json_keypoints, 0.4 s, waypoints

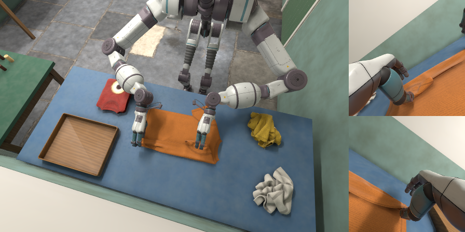R 876 -190 52, 49 2 -87, 87 2 50, 55, tips 21 21 153, 30 96 155, 6 96 155. L 803 144 56, 58 2 -81, -81 -2 -58, 53, tips 21 -22 153, 30 -95 154, 6 -95 154. Base. Camera 1092 94 1053, -38 -12 -92, -26 96 -2
{"right": {"points": [816.2, -191.6, 155.9, 843.2, -190.4, 33.2, 908.0, -188.7, 70.1], "thumb": [20.9, 20.8, 153.3], "index": [30.2, 95.6, 154.6], "middle": [5.9, 95.9, 154.6]}, "left": {"points": [732.8, 141.7, 154.0, 772.9, 143.0, 35.2, 832.3, 144.1, 77.6], "thumb": [21.4, -21.6, 153.0], "index": [29.6, -94.9, 154.4], "middle": [5.6, -95.1, 154.4]}, "base": [0.0, 0.0, 0.000]}

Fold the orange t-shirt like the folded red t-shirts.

{"right": {"points": [809.7, -190.4, 171.5, 832.3, -192.3, 47.3, 901.1, -186.0, 84.5], "thumb": [20.9, 18.9, 153.3], "index": [30.2, 96.9, 154.5], "middle": [5.9, 97.2, 154.6]}, "left": {"points": [729.7, 142.3, 165.2, 764.1, 143.7, 43.8, 828.8, 142.8, 87.2], "thumb": [21.4, -18.4, 153.0], "index": [29.5, -96.0, 154.3], "middle": [5.6, -96.4, 154.4]}, "base": [0.1, 0.2, 0.000]}
